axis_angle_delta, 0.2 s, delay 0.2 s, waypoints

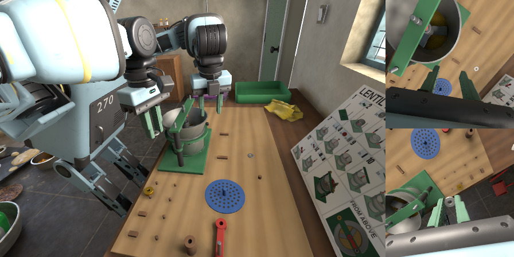R 367 -214 1041, 0 0 -100, -34 -94 0, 22. L 491 -49 1017, -5 12 -99, 94 34 -1, 44. Base. Camera 555 -554 1265, -21 83 -52, 98 20 -9

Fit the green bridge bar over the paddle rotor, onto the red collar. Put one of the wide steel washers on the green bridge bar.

right position: 1.4 8.4 -1.0; rotation: -0.15 0.98 -0.11 0.4; gripper: 0.0
left position: 6.1 0.2 -5.0; rotation: -0.31 -0.19 0.93 16.5; gripper: 3.9
base: 0.0 0.0 0.0
